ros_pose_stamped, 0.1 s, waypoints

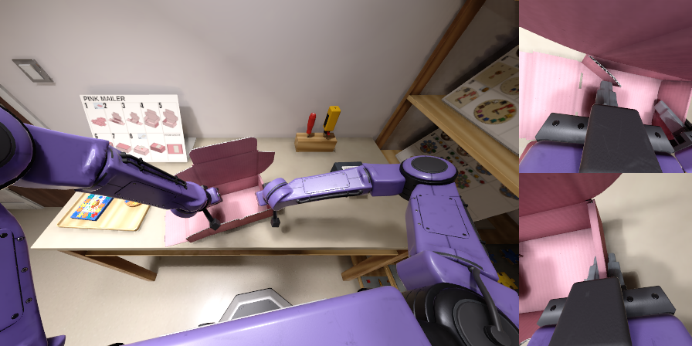R 489 -100 25, 52 7 -85, 14 -99 1, 13. L 491 92 46, 48 -19 -86, 13 -95 28, 0. Base. Camera 123 -14 616, 64 -11 -76, -17 -99 0
right_pose: {position: {x: 0.4887, y: -0.0997, z: 0.0249}, orientation: {x: -0.959, y: -0.071, z: -0.274, w: 0.015}}
right_gripper: {position: 0.0133}
left_pose: {position: {x: 0.4913, y: 0.0918, z: 0.0462}, orientation: {x: 0.958, y: 0.100, z: 0.239, w: 0.122}}
left_gripper: {position: 0.0000}
base: {forward: 0.0000, left: 0.0000, turn_left: 0.000}

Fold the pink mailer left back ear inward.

right_pose: {position: {x: 0.4909, y: -0.1006, z: 0.0121}, orientation: {x: -0.955, y: -0.068, z: -0.287, w: 0.008}}
right_gripper: {position: 0.0039}
left_pose: {position: {x: 0.4601, y: 0.1199, z: 0.0960}, orientation: {x: 0.977, y: 0.090, z: 0.141, w: 0.136}}
base: {forward: 0.0002, left: 0.0000, turn_left: -0.001}
